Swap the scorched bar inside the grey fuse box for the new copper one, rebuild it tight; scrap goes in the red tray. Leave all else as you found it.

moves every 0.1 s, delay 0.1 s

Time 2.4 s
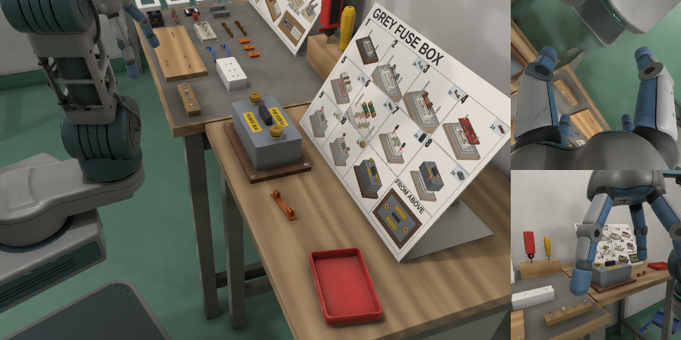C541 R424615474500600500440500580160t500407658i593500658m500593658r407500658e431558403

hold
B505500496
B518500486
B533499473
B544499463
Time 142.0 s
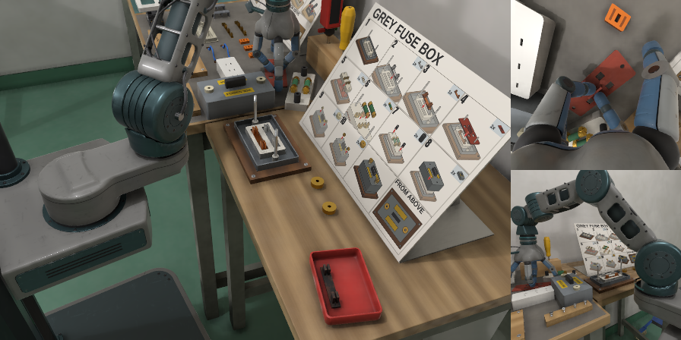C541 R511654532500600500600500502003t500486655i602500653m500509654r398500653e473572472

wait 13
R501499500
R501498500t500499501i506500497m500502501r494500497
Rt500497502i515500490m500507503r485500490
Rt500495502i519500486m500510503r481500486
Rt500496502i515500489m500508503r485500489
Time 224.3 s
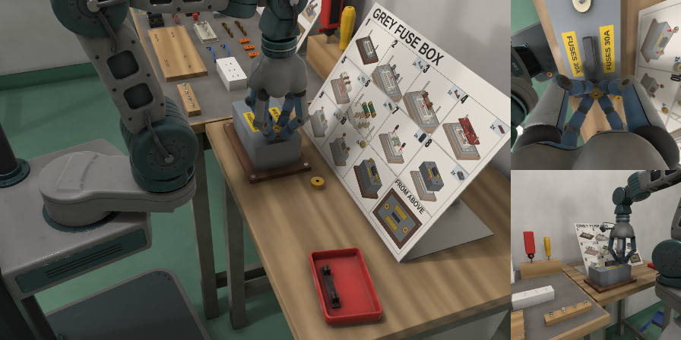C541 R508634436500600500575500434018t500482656i519500657m500519657r482500657e442558408

R500499500500517500500
R500499500500514500500
R500500500500495500500
hold
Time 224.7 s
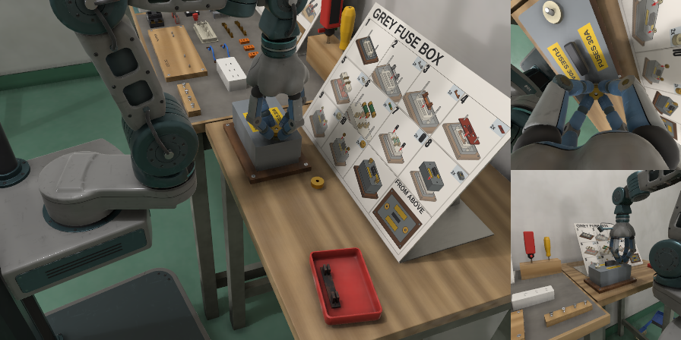C541 R508634436500600500559500420018t500482656i518500657m500519657r482500657e441558409

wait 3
R500499500t500513494i479500488m500479488r521500488
Rt500501500i499500500m500501500r499500500
Rt500498500i502500500m500502500r498500500
Rt500497500i503500500m500503500r497500500
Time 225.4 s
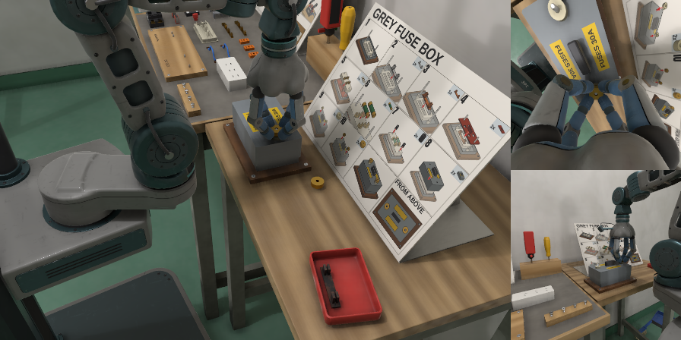C541 R508634436500600500566500425019t500481656i519500657m500519657r481500657e441558409

hold
hold
hold
R500499500t500499500i502500500m500502500r497500500
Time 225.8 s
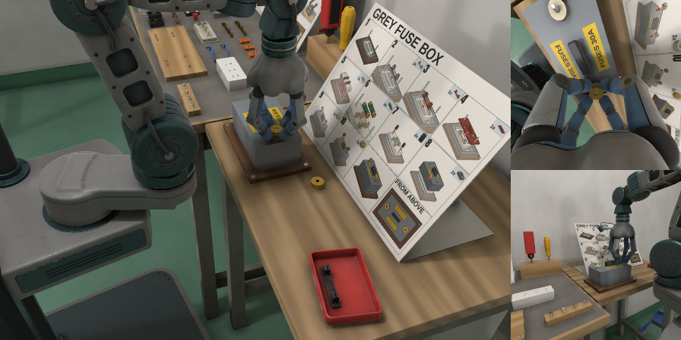C541 R508634436500600500566500425025t500478656i522500657m500522657r478500657e441558409

Rt500498501i503500500
R500499500t500497501m500502500r497500500
Rm500502500
hold
hold
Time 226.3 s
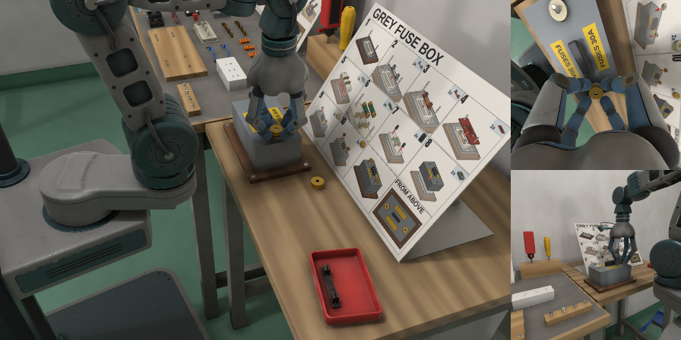C541 R508633436500600500566500425030t500476657i525500657m500525657r475500657e441558409

R500492500t500498500i501500500m500502500r498500500
R500484500500499500500
R502480498500492500500i501500500r499500500
R506482496500482500500
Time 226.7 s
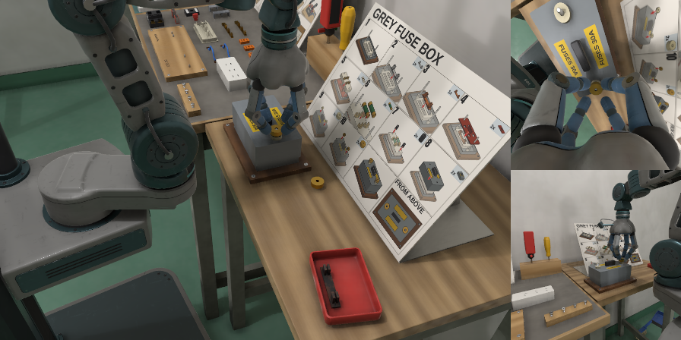C541 R508628436500600500569500428034t500474657i526500657m500526657r474500657e441558408

R511489493500467500500
R514498490500456500500
R515504489500451500500
R516507489500450500500
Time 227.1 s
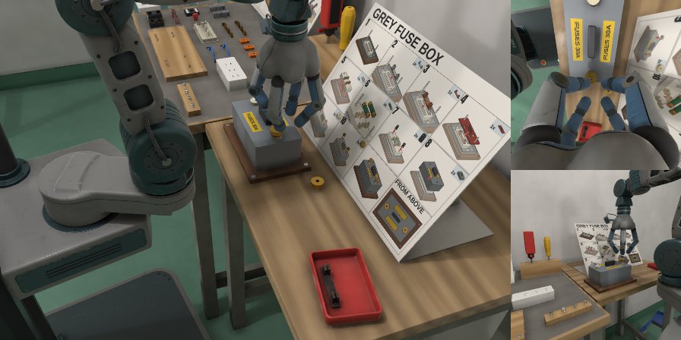C541 R513626432500600500597500478034t500474657i526500657m500527657r474500657e446557405

R516507489500449500500
R515507489500449500500
R515508489500450500500
R516508489500450499500
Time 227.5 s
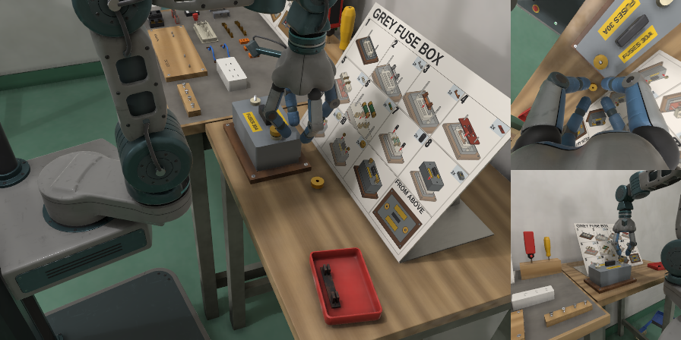C541 R520629427500600500587500549034t500474657i526500657m500527657r474500657e452556403

R516511489500450499500
R515515489500451499500
R513522490500456500500
R511527492500463500500
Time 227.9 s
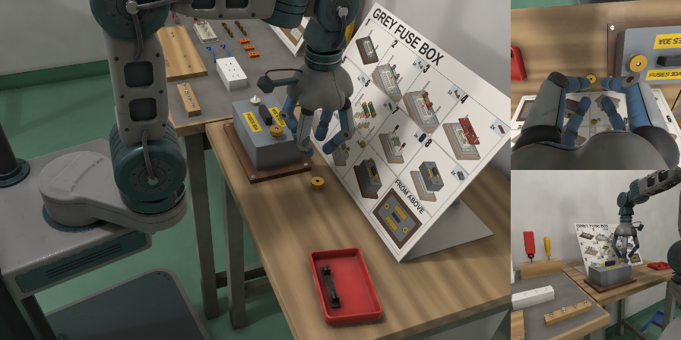C541 R525634423500600500542500591034t500474657i526500657m500527657r474500657e457556401

R507527495500477499500
R503524498500491499500
R500518500500498499500
R499512500
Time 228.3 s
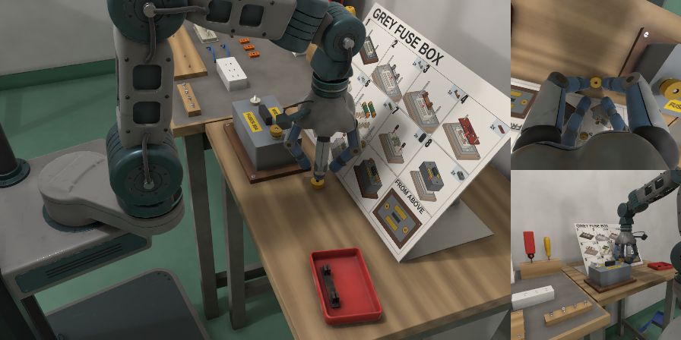C541 R528646422500600500515500599034t500474657i526500657m500527657r474500657e463557401

R499506500
hold
hold
hold
R500507500
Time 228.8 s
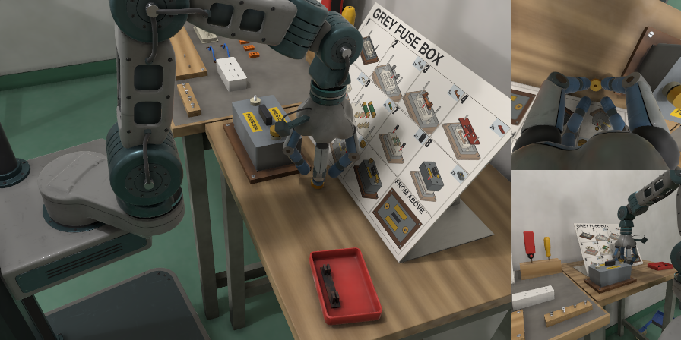C541 R528647422500600500515500599034t500474657i526500657m500527657r474500657e463557401

R500515500499500500500
R500516500
R500513500
R499507499
